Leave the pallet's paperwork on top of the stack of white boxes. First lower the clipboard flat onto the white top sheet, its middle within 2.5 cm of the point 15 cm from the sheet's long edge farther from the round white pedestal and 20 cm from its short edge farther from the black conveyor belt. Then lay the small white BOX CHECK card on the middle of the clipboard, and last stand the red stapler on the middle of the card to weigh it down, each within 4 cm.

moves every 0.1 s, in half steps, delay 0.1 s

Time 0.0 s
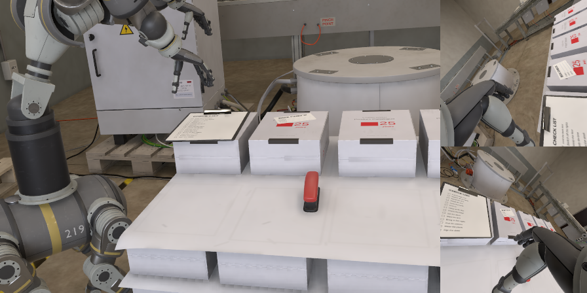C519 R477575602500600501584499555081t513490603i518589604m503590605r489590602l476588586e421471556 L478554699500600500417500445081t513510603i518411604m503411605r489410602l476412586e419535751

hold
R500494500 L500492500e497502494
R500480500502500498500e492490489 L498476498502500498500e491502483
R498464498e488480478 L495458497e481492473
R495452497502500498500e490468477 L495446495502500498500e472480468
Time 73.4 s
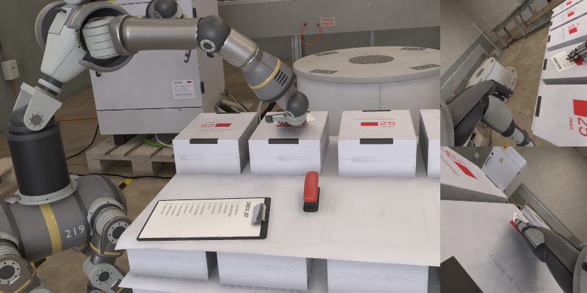C519 R547633645502597524507476597025t546587562i523620581m504629585r485622582l467601574e495542597 L479572699499600500417500445081t513510603i518411604m503411605r489410602l476412586e434550759

R501504494m500495506
Rl500502497
R501502494
R499502494m500496505
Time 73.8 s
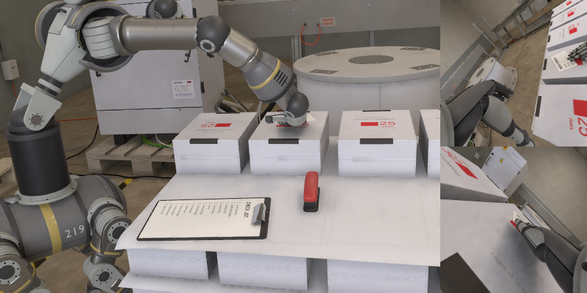C519 R547634644502597524507476597025t546587562i523620581m504630585r485622582l467601574e495542596 L479572699500600500417500445081t513510603i518411604m503411605r489410602l476412586e434550759

R499502494
R497504496m500495505
hold
hold
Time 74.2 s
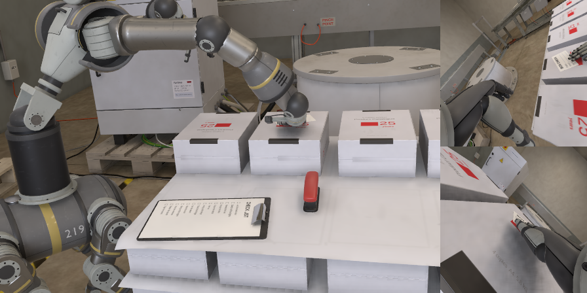C519 R546634644502597524507476597025t546587562i523620581m503630585r485622582l467601574e494542596 L479572699500600500417500445081t513510603i518411604m503411605r489410602l476412586e434550759

Rm501495505
R499502496m501494505
R499502494
R499504494
R499504496m501493506
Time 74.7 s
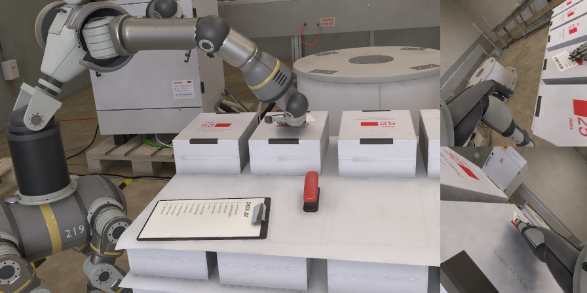C519 R546633643502597524507476597025t546587562i523620582m503628585r485622582l467601574e494542595 L479572699500600500417500445081t513510603i518411604m503411605r489410602l476412586e434550759

R499504494m501494506
R499504494m501495506
R499504494m501494506
R499502494m501494506
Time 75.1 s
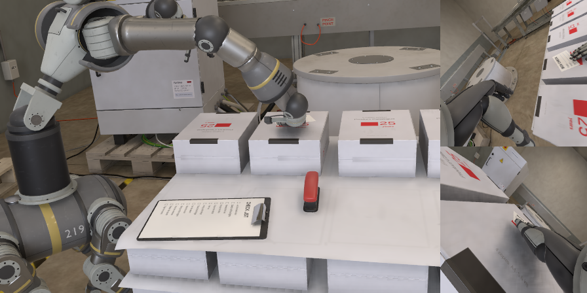C519 R546633642502597524507476597025t546587562i523620582m504628585r485622582l467602574e494542594 L478572699500600500417500445081t513510603i518411604m503411605r489410602l476412586e434550759

R499502494m501494507
R497502494
R497504494m501494507
Rm501495505
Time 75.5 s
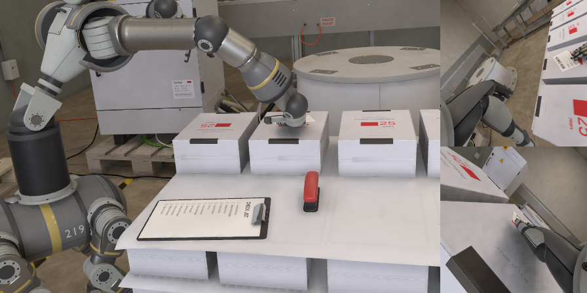C519 R546633641502597524507476597025t546587562i523620582m504628586r485622582l467602574e494541594 L479572699500600500417500445081t513510603i518411604m503411605r489410602l476412586e434550759

R499504494
R499504494
R499504494
R501504494
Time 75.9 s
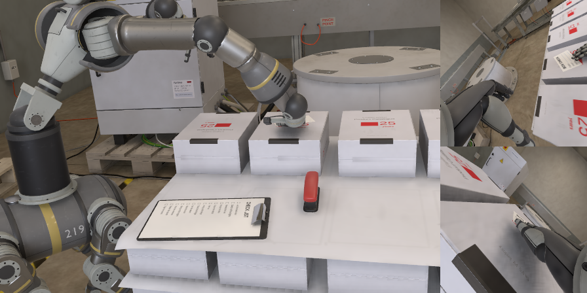C519 R545633640502597524507476597025t546587562i523620582m504629586r485622582l467602573e493541593 L479572699500600500417500445081t513510603i518411604m503411605r489410602l476412586e434550759

hold
Rm500495506
hold
Rm499495506
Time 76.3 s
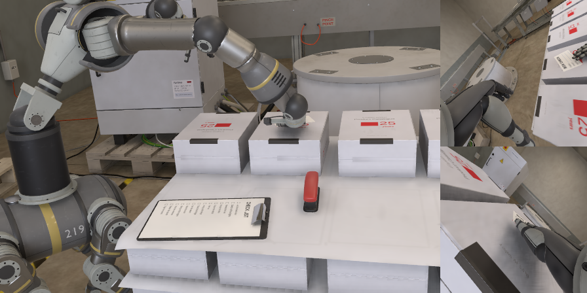C519 R545633640502597524507476597025t546587562i523620582m505629585r485622582l467602573e493541593 L479572699500600500417500445081t513510603i518411604m503411605r489410602l476412586e434550759

Rm499496505
R499504496l500500499
Rm499495505
R499502494
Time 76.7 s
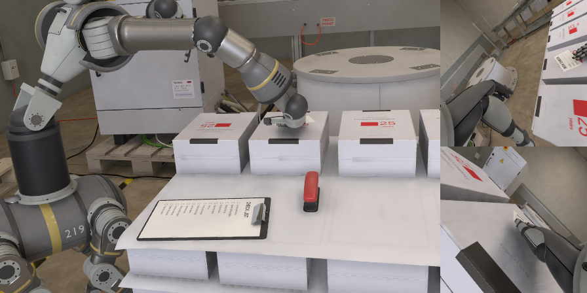C519 R545634639502597524507476597025t546587562i523620582m504630585r485622582l467602574e493542593 L479572699500600500417500445081t513510603i518411604m503411605r489410602l476412586e434550759

R499502494l500500499
R499502494l499503497
R499502494m500495505
R499504494
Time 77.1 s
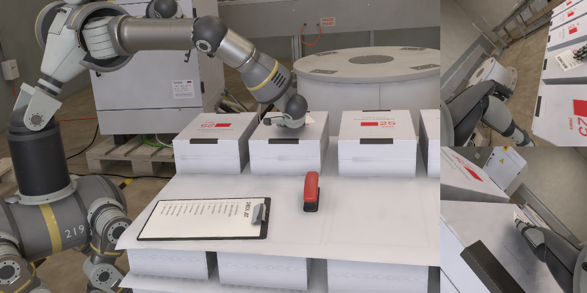C519 R545633639502597524507476597025t546587562i523620582m503629585r485622582l467600575e493541592 L479572699500600500417500445081t513510603i518411604m503411605r489410602l476412586e434550759

R499504494
R499504494l500500499
R499504494
R499504494
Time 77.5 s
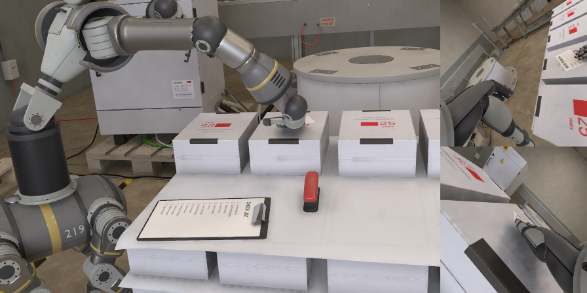C519 R545633638502597524507476597025t546587562i523620582m503629585r485622582l466602573e493541592 L479572699500600500417500445081t513510603i518411604m503411605r489410602l476412586e434550759

R497504492m500494506l501500500
R497504492l500502497
R499502492m501494506
R499504492
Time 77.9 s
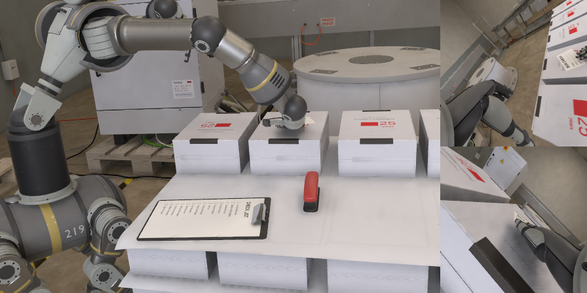C519 R544634636502597524507476597025t546587562i523620581m503629585r485622582l467601575e492541591 L478572699500600500417500445081t513510603i518411604m503411605r489410602l476412586e434550759

R499504492
R499504494m501494506
R499504494
R499504494
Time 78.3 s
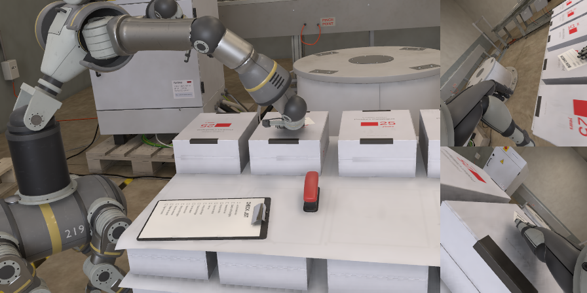C519 R544633635502597524507476597025t546587562i523620582m503629585r485622582l467601574e492541590 L478572699500600500417500445081t513510603i518411604m503411605r489410602l476412586e434550759

R499504492m501494507
R499504492
R499504494
R499504494
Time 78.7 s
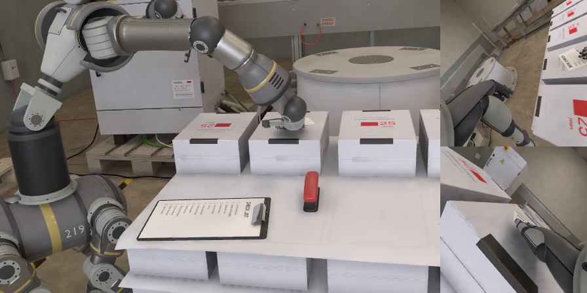C519 R544634634502597524507476597025t546587562i523620582m504629585r485622582l467601574e491541590 L478572699500600500417500445081t513510603i518411604m503411605r489410602l476412586e434550759

R501504494m501494506
R501504494
R499506494
R497506494
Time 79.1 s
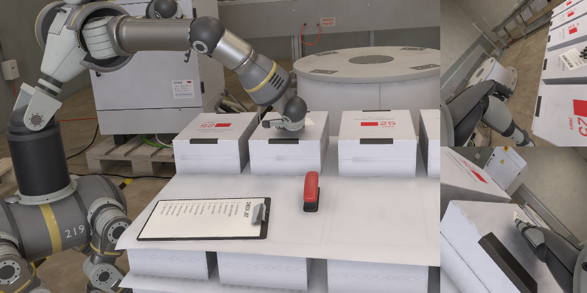C519 R544633633502597524507476597025t546587562i523620582m504629585r485622582l467601574e491541589 L478572699500600500417500445081t513510603i518411604m503411605r489410602l476412586e434550759

R499504494
R499504492
R499504492
R499504492m500493507
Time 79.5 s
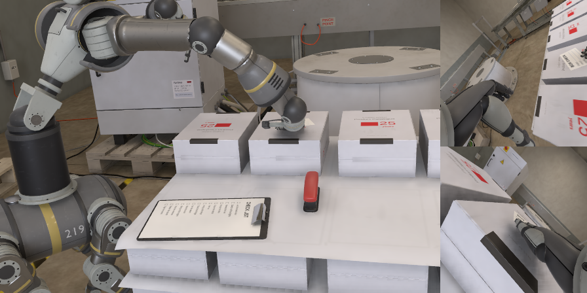C519 R543634632502597524507476597025t546587562i523621581m504629585r485622582l467601574e491541589 L478572699500600500417500445081t513510603i518411604m503411605r489410602l476412586e434550759

R499504492
R499504492
hold
R499504494
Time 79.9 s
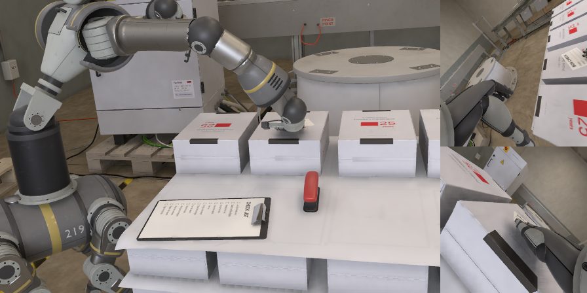C519 R543634631502597524507476597025t546587562i523620581m504629585r485622582l467601574e491541588 L478572699500600500417500445081t513510603i518411604m503411605r489410602l476412586e434550759

R497504494
R497504492
R497504492
R499506492
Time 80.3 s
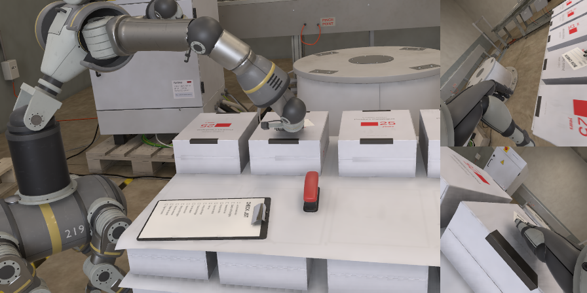C519 R543633630502597524507476597025t546587562i523620582m503629586r485622582l467601574e490541587 L478572699500600500417500445081t513510603i518411604m503411605r489410602l476412586e434550759

R499506492
R499504492
R497504492
R497504492
